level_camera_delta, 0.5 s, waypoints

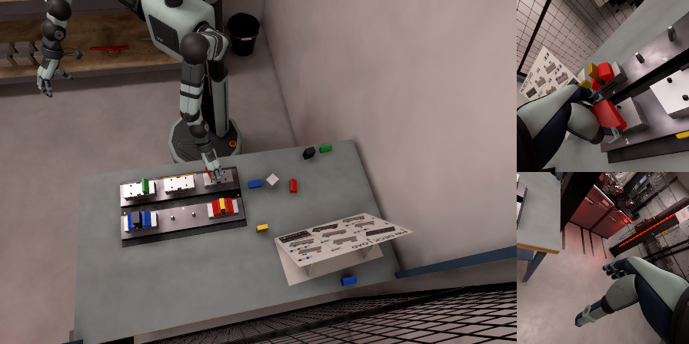R -665 950 759, 0 100 0, -57 0 -82, 81, tips 13 -10 103, 18 89 104, 3 90 105, -11 90 102. L -102 1126 509, 0 100 -1, -51 0 86, 50, tips 13 -9 105, 18 -72 105, 3 -72 105, -11 -65 102. Base. Camera 2129, 7 91 41, 100 -8 0

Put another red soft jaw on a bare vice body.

R500500500500500500500 L379496470500531501485t502468493i499519498m500513498r500500500 B500500500
